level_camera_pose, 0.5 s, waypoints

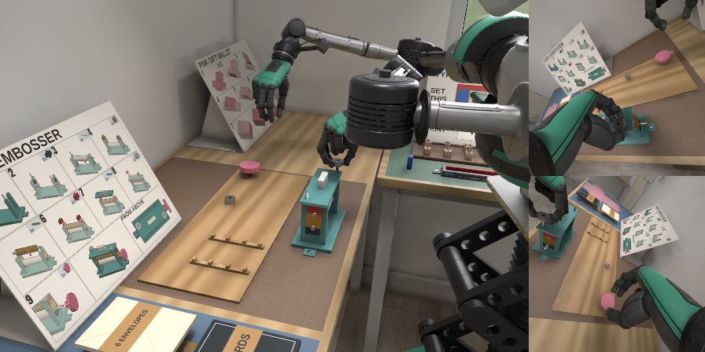R 28 382 1203, 0 100 -1, -58 -1 -81, 28, tips 15 25 124, 23 69 126, 6 68 126, -10 40 66, -21 39 60. L 167 414 981, -2 100 2, 100 2 4, 17, tips 15 -31 124, 24 -63 125, 5 -63 125, -10 -43 56, -22 -42 51. Base. Camera 1295, 0 42 91, 100 -1 0
R507595551500600499442499419028t500500500i500500500m500500500r500500500l500500500 L542603495498600502600502504017t500500500i500500500m500500500r500500500l500500500 B500500500

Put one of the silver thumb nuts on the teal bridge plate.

Rt499499500r500500499 L542605495498600502600502503003t501479492i498512496m500509497l501501500
